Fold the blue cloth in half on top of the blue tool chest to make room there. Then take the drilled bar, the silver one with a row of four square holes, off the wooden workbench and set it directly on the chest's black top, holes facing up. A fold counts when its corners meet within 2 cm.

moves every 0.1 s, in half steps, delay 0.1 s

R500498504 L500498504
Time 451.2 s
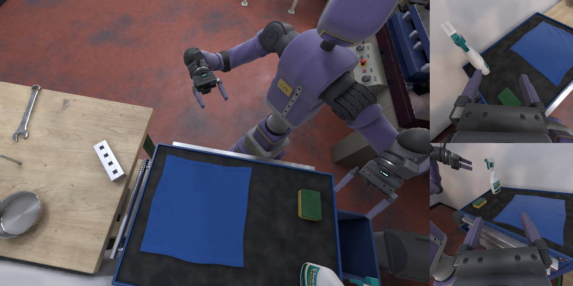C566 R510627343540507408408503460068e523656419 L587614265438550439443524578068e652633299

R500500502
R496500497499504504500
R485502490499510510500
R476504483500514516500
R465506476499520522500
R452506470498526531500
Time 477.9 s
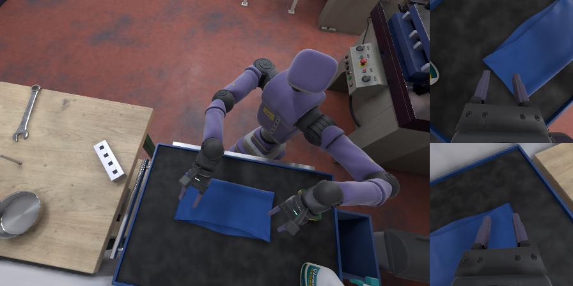C566 R490657272461559429412500548045e519646359 L556658258451582470447500585045e632637283

R520428544504500498504 L501428510500500500504
R524430545506500497500 L501426510
R526432545506500497500 L501428508
R521444538 L501442506
R516462528502500498500 L501458506
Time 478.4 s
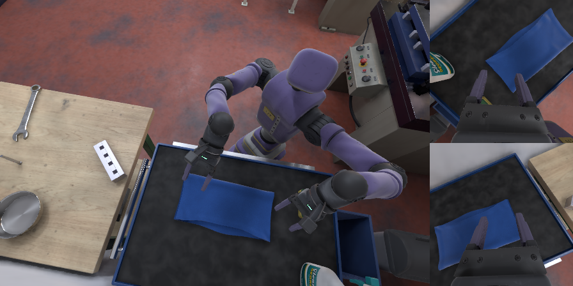C566 R495638283463563432412500548050e517635365 L556638259451582470448500585050e628627286

R508480517 L501478506
hold
hold
hold
L502498504
R497498508500502502503 L503494506498500500500
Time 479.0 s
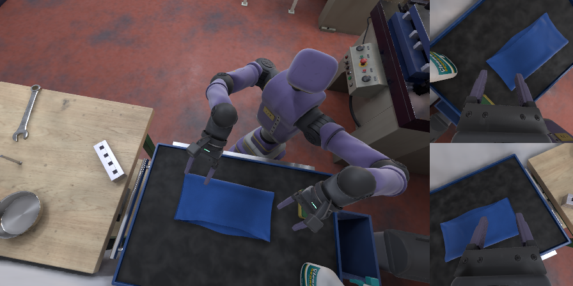C566 R496634285463564432412500548050e517632366 L556634260451582470447500585050e626623287

R484498516499504504500 L505484509498500502500
R463498529495508507506 L508470517497500504500
R439500546491514511500 L511450525495500509500
R420500556490516513503 L514436531493500511500
R411500561490518515500 L516430532491500511500
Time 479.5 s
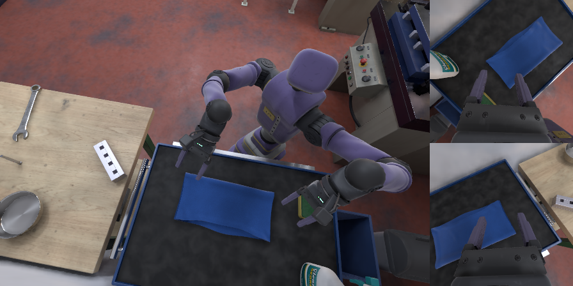C566 R490634289457560433415498552056e512634372 L557630262449580468448500585050e628622288

R407502564490520515503 L514428533491500511500
R409502564490522515500 L516430532493500511500
R411502561488520516500 L516432534494500513500e496480515
R413500561488520516500 L514432533494500513500e492480515
R411500559490520515503 L512432531493500511500
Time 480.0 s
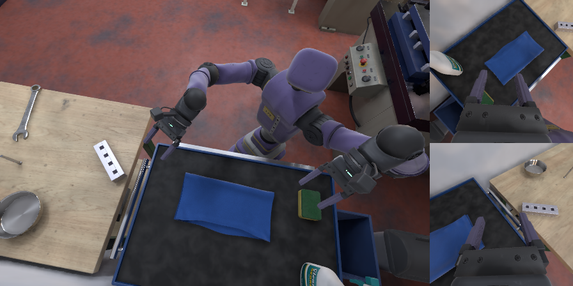C566 R463635307436544437427493568062e504640385 L562609271439570463448500585050e629616294

R410500555490518515500 L512432531491500511500
R412502553490518515500 L514434531491500511500
R414502553490520515500 L516434530493500511500
R416504551490518513503 L516436530493500511500
R419506548490518513500 L514438529493500509500
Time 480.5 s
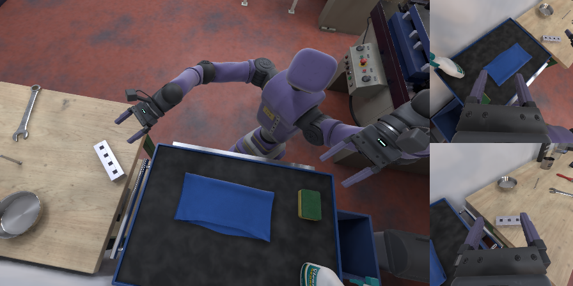C566 R438635321420529447442490581065e502644391 L565590279433561459448500585050e628608301

R431508545492516513500 L511444525493500509500
R452504532495512509500 L508462519495500507500
R472500520497508506500 L507478511
R491500509 L504490503
L502496500500500502500
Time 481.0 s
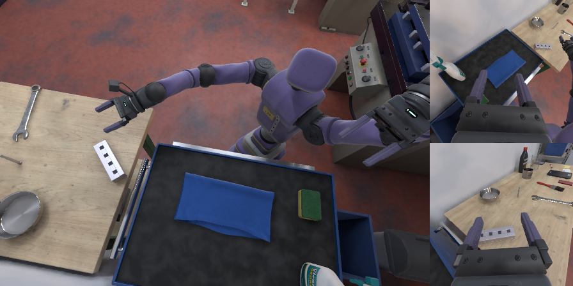C566 R421637331412518455453491588068e502645388 L568578284429555456448501585050e625603308

hold
hold
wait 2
R506498501 L502500502
R508498501
hold
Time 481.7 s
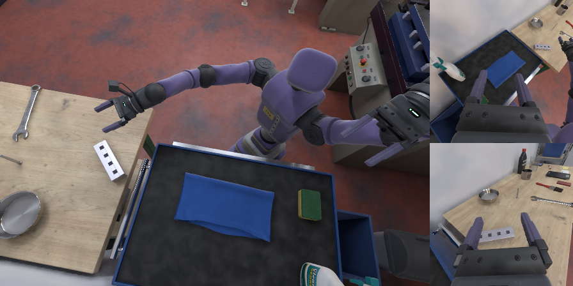C566 R420637331412517456454491588068e502645388 L568578284428554456448500585050e625603308

hold
hold
R504502501 L500506502
R504514500e501518488 L500520500e503514506
R504532501e497540492 L500534498e502528516
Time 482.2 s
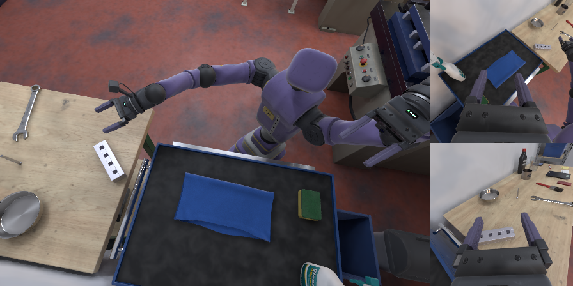C566 R421638330412517456454491588068e502646388 L568579284428554456448500585050e626603307

R502548504e492554497 L500546500e502538516
R502556504e492560499 L500554504500500498500e507544511
R504550503e492558499 L500550504e505542507
R504540503e494550497 L502540502e499536506
R504534501e493544495 L502534502e495534507
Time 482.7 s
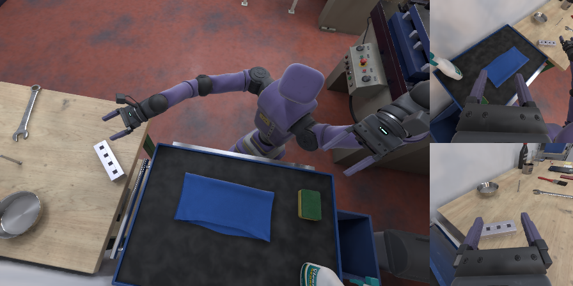C566 R420651330412517456454491588068e500660389 L567592283429555456448501585050e628614311

R504536501e493544495 L502536504e495536507
R504538503e494548497 L502538504e497538506
R504536503e494550497 L504538503e497538506
R504526503e493544493 L504528503500500502500e489534505
R504510503e497528490 L507512505e482522502
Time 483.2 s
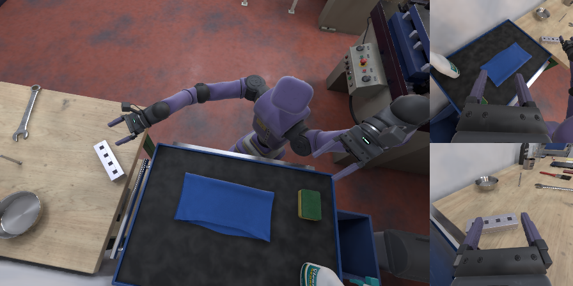C566 R421661330412518456454491588068e498673390 L567603283429555456448500585050e629624313

R504498503e499508492
Re501500492
hold
hold
hold
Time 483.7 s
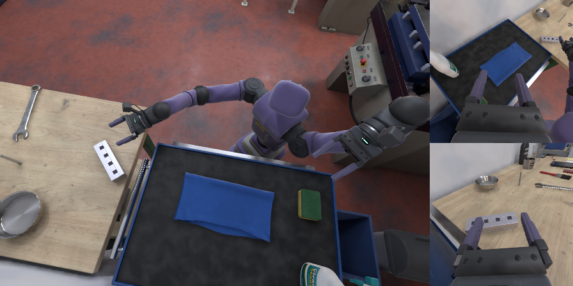C566 R421662330412517456454491588068e497677389 L568603284428554456448500585050e627627314

R502510502e499510492 L500508500e494506497
R502526502e497530490 L498522500e491520495
R500540502e495548491 L498538498e491536493
R502546500e493556493 L500546500e493544495
R504544501e493556493 L502544502500500500500e491544495
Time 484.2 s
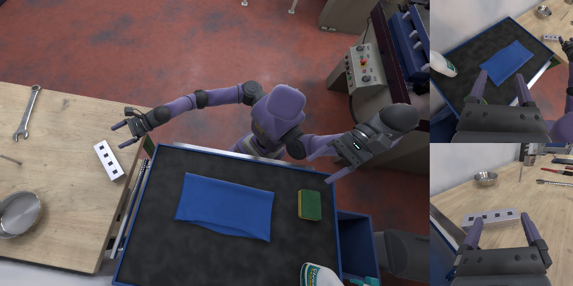C566 R420669330412518456454491588068e497683389 L567610283428555456448500585050e627631313

R504532503e493548493 L505534505e488538498
R505514505e497530492 L507518505e490524499
Re499510492 L507504505
hold
R504500501
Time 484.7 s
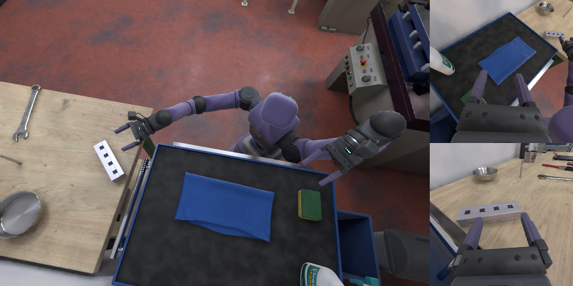C566 R421674331412517456454491588068e495694389 L568616284428554456448500585050e626640313

hold
hold
R497502494498500500500
R494506485498500502500
R491508475497500504500
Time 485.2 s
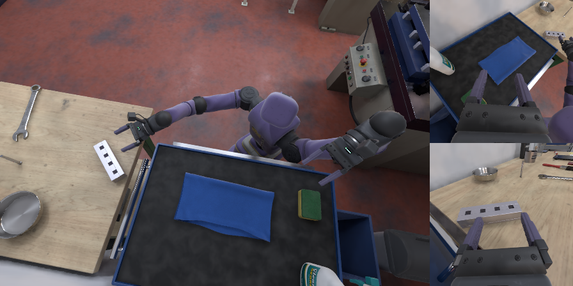C566 R420675329412517455454491588068e495693388 L568616284429555456448500585050e626640313

R488512469497500506500
R484512470497500506500e511484460
R484510472497500504500e513472460
R487508479497500504500
R490506487
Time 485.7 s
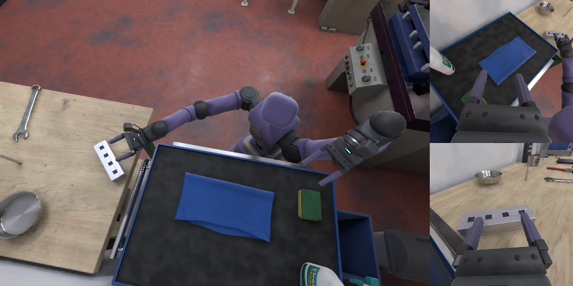C566 R415678321411511455454492588068e497690379 L568616284429555456448500585050e626640313

R493504493498500502500
R498500496
hold
hold
hold
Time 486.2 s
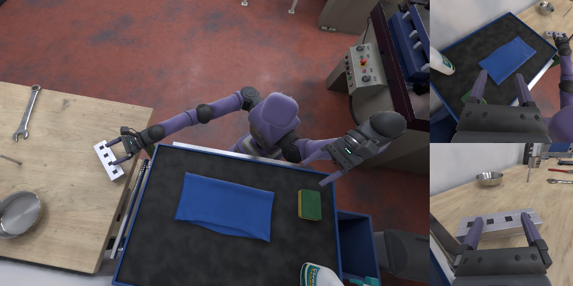C566 R413679318411510455454492588068e501685371 L568616284429555456448500585050e626640313

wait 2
R509502505
R509504505
R507506507
R507506507
R507506505
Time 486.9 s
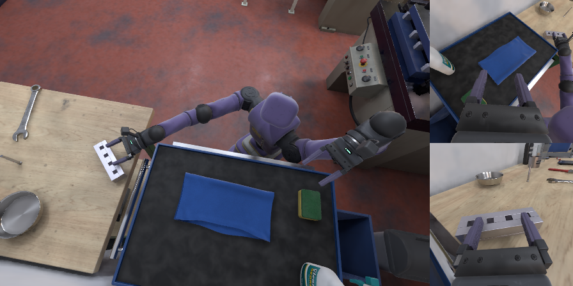C566 R413680318411510455454492588068e500686372 L568616284429555456448500585050e626640313

R507506505
R507506505
R507506505
R509506507
R511508511
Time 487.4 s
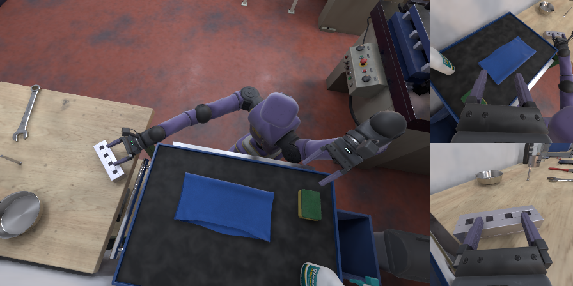C566 R413681318411509455454492588068e500687373 L568616284429555456448500585050e626640313

R512508515504500498500
R514508518505500495500
R515508520505498495500
R515508520505498495500
R514502516503498496500
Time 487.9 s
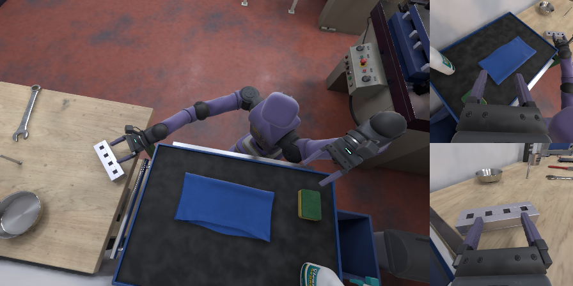C566 R416682321412512454453492588068e497692380 L568616283429555456448500585050e626640313

R516498514
R513498510502500498500
hold
hold
hold
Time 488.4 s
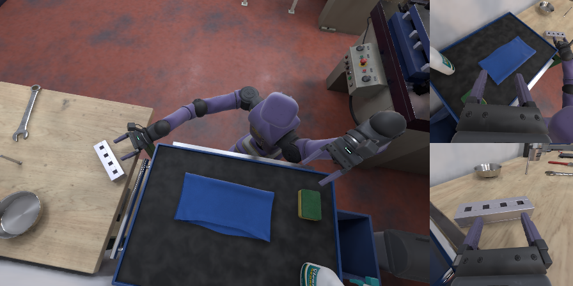C566 R418682324412515454453491588068e496694385 L568616284429555456448500585050e626640313

hold
R503492508498502500500
R501484512496506499500
R494480515494512497500
R486482516489518495500e505472477
R480490515485522496500e508468471
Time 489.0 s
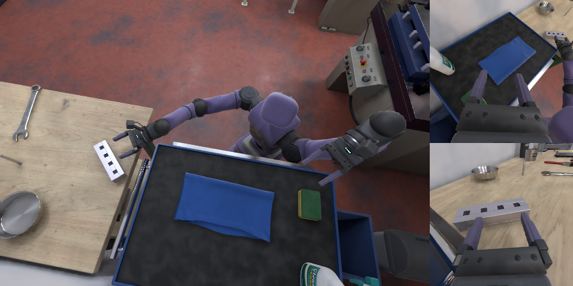C566 R417680325411515458457494590068e496693384 L568616284429555456448500585050e626640313

R475498513486522498500e515470460
R477506511490516497500e518474453
R483510508492510499500e518476453
R491510505496506499500
R497504508498504500500e530478446
